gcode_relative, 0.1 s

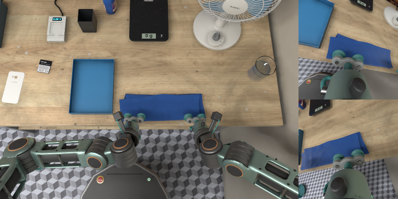R 447 -315 970, 68 10 -73, 2 -99 -11, 40. L 449 -98 975, 68 -11 -72, -3 -99 13, 40. Camera 305 -145 1809, 24 -1 -97, 0 -100 1

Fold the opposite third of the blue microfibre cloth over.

M2
